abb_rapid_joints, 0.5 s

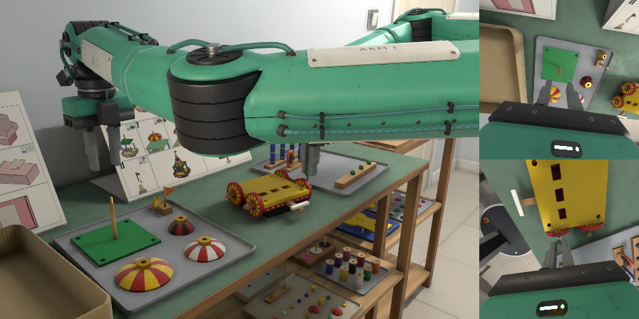R joints 91 23 -104 98 -91 77 3, 561 -43 77, 0 0 -100, 95 -30 0, 11. L joints 85 34 -76 55 80 -97 8, 769 358 169, 0 0 -100, -19 -98 0, 30. Torso joints 629. Base. Camera 129 815 436, 56 -76 -33, -81 -59 0
T_ROB_R: MoveAbsJ [91.3,23.0,-103.7,98.4,-90.9,76.5,3.1], vmax, fine, tool0;
T_ROB_R: g_MoveTo 10.6;
T_ROB_L: MoveAbsJ [84.8,34.3,-75.9,54.6,79.8,-96.6,8.2], vmax, fine, tool0;
T_ROB_L: g_MoveTo 30.0;
Set_torso [629.1];
Set_base [0.0,0.0,0.0];

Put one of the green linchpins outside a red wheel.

T_ROB_R: MoveAbsJ [89.7,22.7,-104.5,97.7,-92.7,75.0,3.6], vmax, fine, tool0;
T_ROB_R: g_MoveTo 0.0;
T_ROB_L: MoveAbsJ [84.8,34.2,-75.9,54.4,79.8,-96.5,8.1], vmax, fine, tool0;
Set_base [-0.1,-0.1,0.0];
